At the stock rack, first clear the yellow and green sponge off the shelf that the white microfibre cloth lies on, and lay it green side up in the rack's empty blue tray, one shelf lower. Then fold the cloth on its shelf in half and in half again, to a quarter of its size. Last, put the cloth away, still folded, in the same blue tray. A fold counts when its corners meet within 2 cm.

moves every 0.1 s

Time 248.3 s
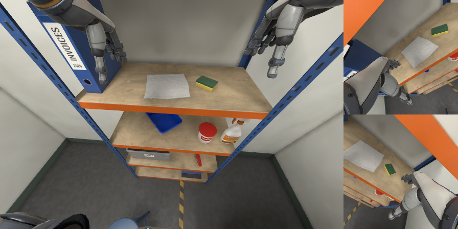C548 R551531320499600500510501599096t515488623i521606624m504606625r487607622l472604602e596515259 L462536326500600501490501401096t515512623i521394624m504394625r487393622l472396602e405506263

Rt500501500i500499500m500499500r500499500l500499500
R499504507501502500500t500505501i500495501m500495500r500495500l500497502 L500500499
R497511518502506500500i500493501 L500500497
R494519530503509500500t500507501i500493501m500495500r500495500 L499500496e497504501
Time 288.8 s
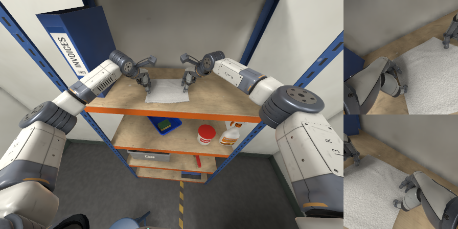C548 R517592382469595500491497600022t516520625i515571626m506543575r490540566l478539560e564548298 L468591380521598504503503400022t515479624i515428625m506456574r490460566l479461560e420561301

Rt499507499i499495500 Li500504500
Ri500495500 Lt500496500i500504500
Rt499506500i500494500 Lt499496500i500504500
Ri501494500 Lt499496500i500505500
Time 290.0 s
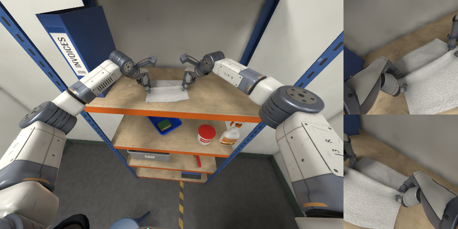C548 R517592382469595500491497600000t517534625i516553626m506543575r490540566l478539560e564548298 L468591380521598504503503400011t516476624i516444626m506456574r490460566l479461560e420561301

Rt499508498i501493498m500500499l500500499 Li501506499
Rt500520493i503481492m500500497r500500498l501500498 Li501505499
Rt502532486i506470484r500500497l501500497 L500504501
Rt502535484i506468482m500500497r500500497 Li500503499
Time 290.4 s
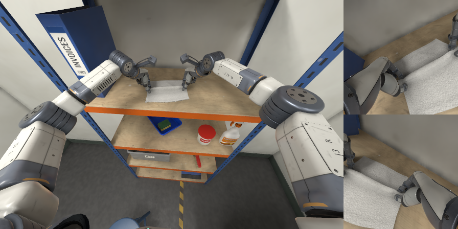C548 R517592382469595500491497600000t518535625i518551626m506543572r490540564l479539558e564548298 L468591380521598504503503400007t516476624i517450625m506456574r490460566l479461560e420561301

Rm500500497r500500497l501500497
Rm500500497r500500497
Rm500500497r500500497l501500498
Ri507468482m500500497r500500497l500500498
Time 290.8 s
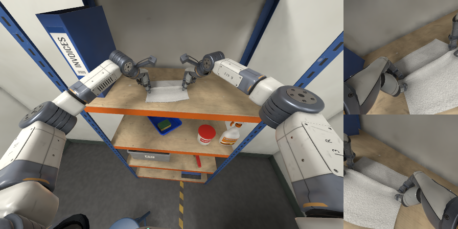C548 R517592382469595500491497600000t517535625i517551625m506543568r490540560l480539555e564548298 L468591380521598504503503400007t516476624i517452624m506456574r490460566l479461560e420561301

Rm500500497l500500498
Rm500500497r500501498l500501498 Lt500487498i501507497m500500499r500500499l500500499
Rm500500497 Lt501475493i503518491m500500497r500500497l500500497
Rm500501498r499501498l500501499 Lt503467487i506526484l501500497
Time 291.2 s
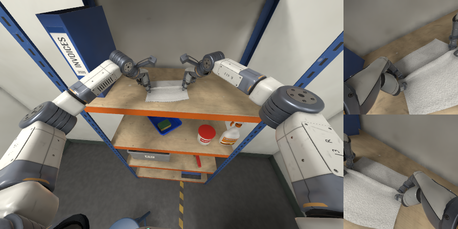C548 R517592382469595500491497600000t517535625i517551626m506543565r491541558l479540553e564548298 L468592380521598504503503400002t516471624i518453624m506456573r490460565l479461558e420561301

Rr499501499l500501499 Lt503469487i506527484m500500497r500500497
R501503501m500501499 L500502501m500500497r500500497l501499497
R501493499r500501499l500501499 L500493500t503469488m500500497
R501481497r500501499 L500483498t503468487i506528483m500500497r500500497l500500498
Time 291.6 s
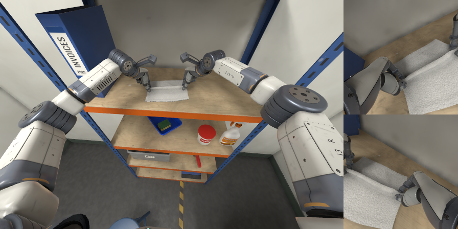C548 R517590381469595500491498600000t517536625i517551626m506545563r490542556l478541551e565548297 L468590380520598503503503400000t516470624i517454624m506456569r490460561l479460555e420560300

R500471495r500501499 L500474496m500500497r500500497l500500498
R500467492r500501499 L500471494t503467487m500500497l500500498
R499468487500501500500 L499472492m500500497r500499498l500499498
R497472482500502500500 L498475489500501500500m500500497
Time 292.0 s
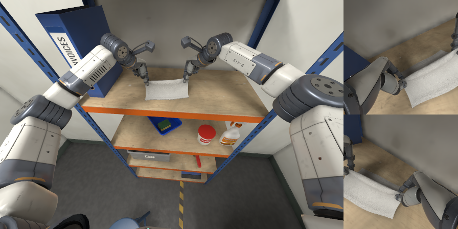C548 R517578378469595500491497600000t517536625i517551626m506545563r490543556l478542551e568541296 L468579378521598504503503400000t516470624i517454624m506456565r490460558l479460552e420556301

R494478474500504500500 L495477482500503500500t503467486i506529482m500499498r500499499l500499499
R491485467500506500500 L492480476500506500500t503466486r500499499l500499499
R490488462500507500500 L489484471499508500500
R490490461499507500500 L488488470499508500500i506530481r499499499e478494484
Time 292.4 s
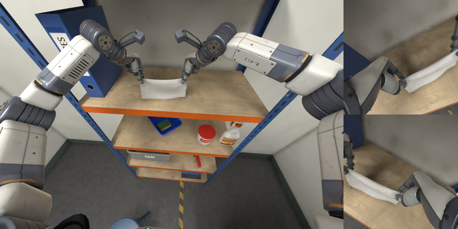C548 R513570363469595504501496600000t516536625i517551626m506545563r490543556l478542551e576534291 L464570366521598502494503400000t516470624i518453624m506455563r490459557l478459551e413553297

R490491463499507500500t503534484 L489490470499508500500r499499499
R490492464500506500500 L490490471500507500500r499499499
R492493470500505500500 L491492476500506500500r500498499
R495495478499504500500 L493495483499505500500
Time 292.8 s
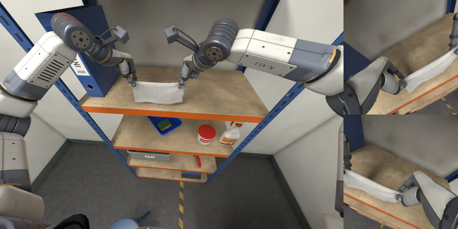C548 R509566350469595506509496600000t516536625i517551626m506545563r490543556l478542551e580529287 L461565356521598501485504401000t516470624i518453624m506455563r490458556l478459551e404552290

R497498489 L497498491
L499500498
hold
hold
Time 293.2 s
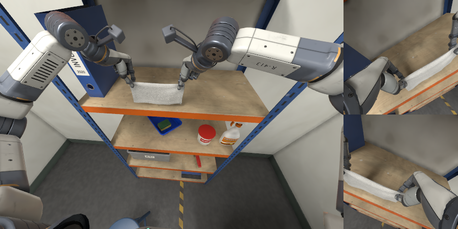C548 R508566347469595506511497599000t516536625i517551626m506545563r490543556l478542551e580528286 L460565354521598499483503401000t516470624i518453624m506455563r490457556l478459551e403552288

hold
hold
R500500500
hold
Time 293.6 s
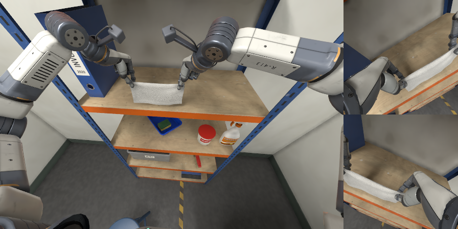C548 R508566347469595506510497599000t516536625i517551626m506545563r490543556l478542551e580528286 L460565354521598499483503401000t516470624i518453624m506455563r490457556l478459551e403552288

hold
hold
hold
hold
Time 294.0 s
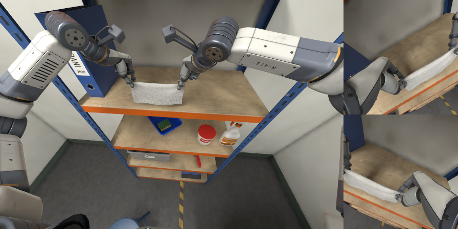C548 R508566347469595506510497599000t516536625i517551626m506545563r490543556l478542551e580528286 L460565354521598499483503401000t516470624i518453624m506455563r490457556l478459551e403552289

hold
hold
hold
hold
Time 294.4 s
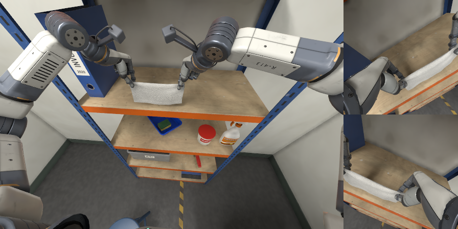C548 R508566347469595506510497599000t516536625i517551626m506545563r490543556l478542551e580528286 L460565354521598499483503401000t516470624i518453624m506455563r490457556l478459551e403552288

hold
hold
hold
hold
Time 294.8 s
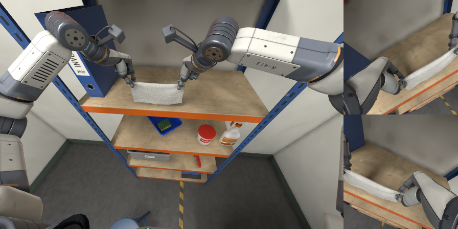C548 R508566347469595506510497599000t516536625i517551626m506545563r490543556l478542551e580528286 L460565354521598499483503401000t516470624i518453624m506455563r490457556l478459551e403552288

hold
hold
hold
hold
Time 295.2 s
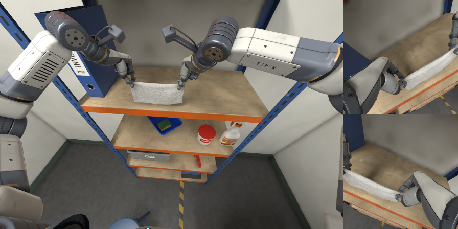C548 R508566347469595506510497599000t516536625i517551626m506545563r490543556l478542551e580528286 L460565354521598499483503401000t516470624i518453624m506455563r490457556l478459551e403552288

hold
hold
R501503510 L501504510
R503507521 L503508521
R504512528 L504511528
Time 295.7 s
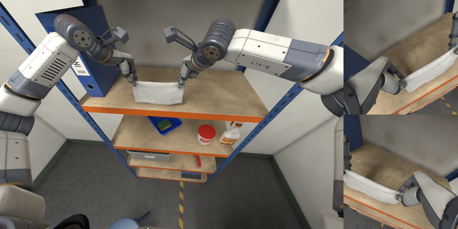C548 R509568353470595506510497599000t516536625i517551626m506545563r490543556l478542551e578529288 L461567359521598499483502401000t516470624i518453624m506455563r490457556l478459551e405552291

R503515530 L504513531
R503517528e490508508 L504516529
R503518526 L503519526
R503520524 L503521523
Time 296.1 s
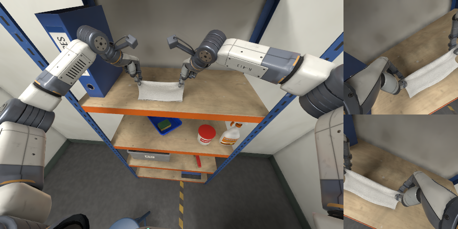C548 R510575365470595505510498599000t516536625i517551626m506545563r490543556l478542551e574533291 L462575371521598498483502401000t516470624i518453624m506455563r490457556l478459551e412554296

R502523523 L503522523
R502524522 L503523522
R502522521 L503522521
R502518517 L503519518
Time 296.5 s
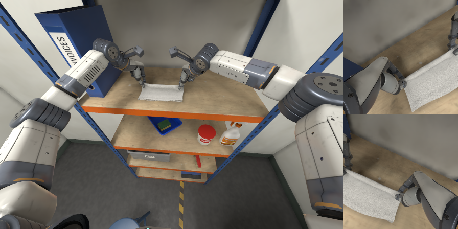C548 R512585374470595505510498599000t516536625i517551626m506545563r490543556l478542551e569540295 L463585380521598498483502401000t516470624i518453624m506455563r490457556l478459551e418557300

R502514513 L502514514
R501508507 L501507507
hold
R500500500
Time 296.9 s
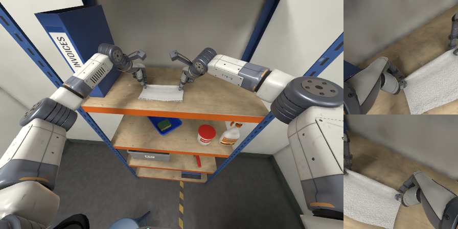C548 R512588376470595506510497599000t516536625i517551626m506545563r490543556l478542551e567542296 L464588383521598499483502401000t516470624i518453624m506455563r490457556l478459551e421559301

hold
hold
hold
hold
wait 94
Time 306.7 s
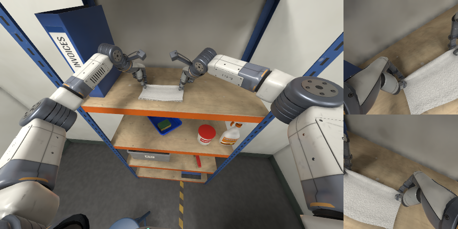C548 R512588377470595506510497599000t516536625i517551626m506545563r490543556l478542551e567542296 L464587383521598499483502401000t516470624i518453624m506455563r490457556l478459551e421559301

Re500506501
Re501516501
R500500500e500522502
Re499521502
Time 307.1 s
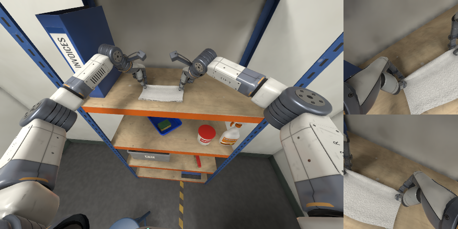C548 R512589377470595506511497599000t516536625i517551626m506545563r490543556l478542551e567549296 L464588383521598499483502401000t516470624i518453624m506455563r490457556l478459551e421559301

Re497520501 Le501503501
Re495521501 Le499499499
Re494521500
R500501500e493522499
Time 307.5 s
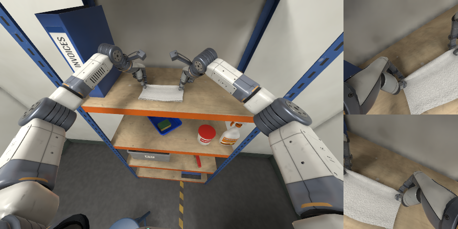C548 R512588377470595506511497599000t516536625i517551626m506545563r490543556l478542551e565556297 L464587383521598499483502401000t516470624i518453624m506455563r490457556l478459551e421558301

Re490521500
Re490519499
Re489517499
Re487517499 Li506530482
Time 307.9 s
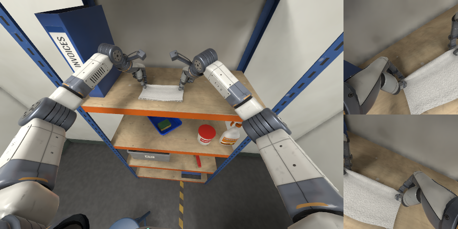C548 R512588377470595506511497599000t516536625i517551626m506545563r490543556l478542551e561565296 L464587383521598499483502401000t516470624i518453624m506455563r490457556l478459551e421558301

Rt502524490i505478489m500500502r500499502l500500501 L500500501t502475490i504519489m500500502r500501502l500500501
R500500501t500503497i501501498m500500506r500498506l501498505 L500500502t500495498i499492501m500500506r500502506l501502505
R500499502t499486499i499520500m500501508 L501498502t500510500i498474502m500503508r500502505
R500499502t499482500i499521500m500499509r500499507l501498506 Lt500515500i498475501m500501508r500502507l501502506
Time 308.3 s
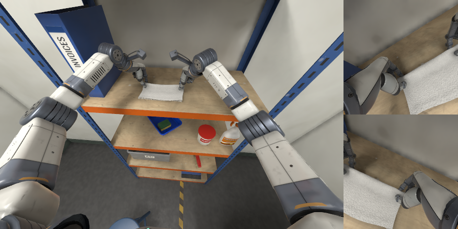C548 R512588377470595506511497599008t516530624i516562625m506545570r490541561l479540556e559567296 L464587384521598499483502401010t515473624i516438626m506457570r490459561l479461556e422558302

R500498502t498482501i498522500m500498505 L500499501t500516501i499477500m500501504
R500497502t499492501i499509500m500499503r500500504l500500503 L500498502t499507500i499490499m500500502r500501504l500500503
R500490501500499501500t500499500i500501500 L500493502t500501500i500497500m500499502r500500502
R501483500i500498500 L500487501m500499501
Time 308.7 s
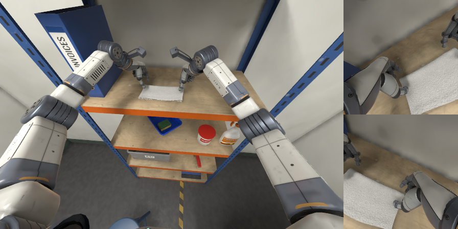C548 R512585378469595506510497599026t515518624i515575625m506543574r490540566l479539559e558566297 L464585384521598499483502401028t515483624i515423625m506457574r490460566l479461559e422557302

R507481494501499499500 L499481498500499498500i500501500
R513484485503497497500 L499478495500497496500
R521492473504494495500 L497486490500494493500
R527500463503492493500 L497496487499492489500
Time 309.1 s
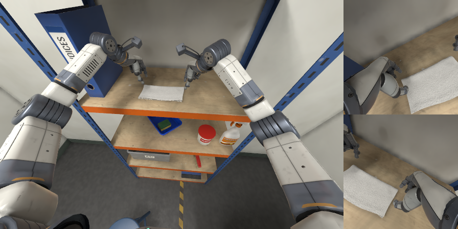C548 R519580369474596509504492600025t515519624i515575625m506543574r490540566l479539559e566565295 L463578382529596500490504401028t515483624i515424625m506456574r490460566l479461559e420555301

R528501457500491492500 L496502486498492488500
R525497455497490491500 L497503487499493489500
R524496455495489491500 L498502491499495493500
R525496455495490491500
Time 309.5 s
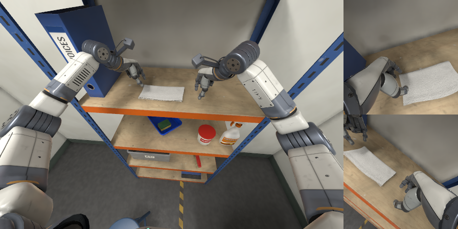C548 R530578350486599503488496599025t515519624i515575625m506543574r490540566l479539559e581567287 L463579377541591502499503400028t515483624i515424625m506456574r490460566l479461559e413560296

R529500457497490492500e529502477
R532505458500490493500e533505469
R535512460504490496500e538509456
R535517464507491498500
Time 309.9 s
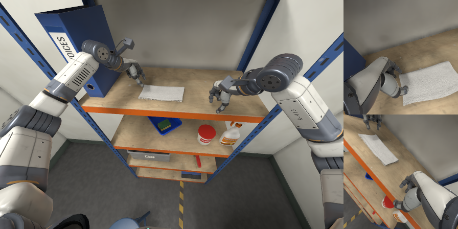C548 R544581332494600505474493596025t515519624i515575625m506543574r490540566l479539559e595569272 L463579377541591502499502400028t515483624i515424625m506456574r490460566l479461559e413560296

R534520470508493500500 L500500500
R532521475509494501500
R529520479509495502500
R524518483509496502500
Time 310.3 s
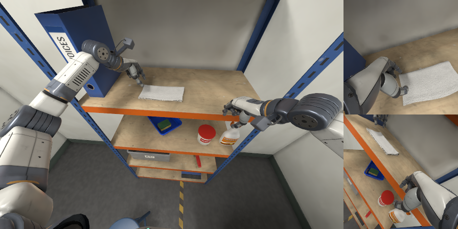C548 R557590321492598518466480592025t515519624i515575625m506543574r490540566l479539559e609565242 L463579377541591502499502400028t515483624i515424625m506456574r490460566l479461559e413560296

R520516487508496502500
R519516489508496503500
R518515489507497503500
R518513489507497503500
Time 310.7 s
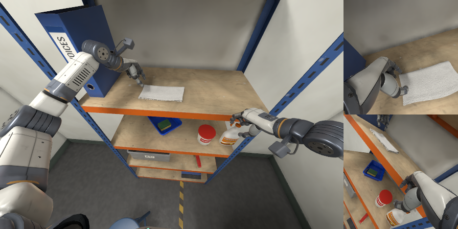C548 R564596316487595528462469587025t515519624i515575625m506543574r490540566l479539559e611538227 L463579377541591502499502400028t515483624i515424625m506456574r490460566l479461559e413560296

R512508493505498502500
R505503497
R501501500
hold
hold
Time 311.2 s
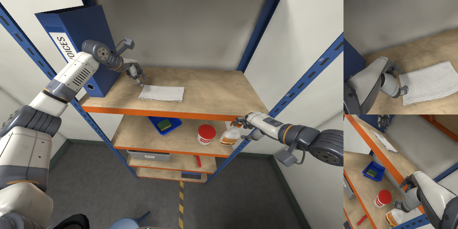C548 R567598315486594531462466586025t515519624i515575625m506543574r490540566l479539559e609533225 L463579377541591502499502400028t515483624i515424625m506456574r490460566l479461559e413560296

L500507496
L499517490500498500500
L498522488500497500500e487509487
L498522490e489506489
